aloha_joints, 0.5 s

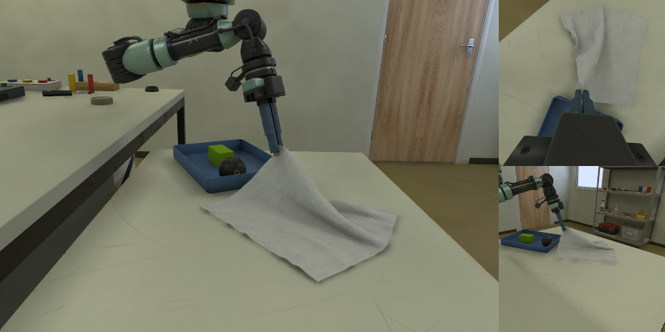R joints 40 76 -80 121 70 -89 35, 454 173 816, 27 24 -93, 67 -74 1, 3. Torso joints 412. Camera 1189 103 1019, -95 2 -32, 1 100 2
[0.690, 1.323, -1.389, 2.114, 1.221, -1.558, 0.619, 0.03, 0.412]

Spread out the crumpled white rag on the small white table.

[0.638, 1.336, -1.374, 2.114, 1.233, -1.595, 0.701, 0.00, 0.412]
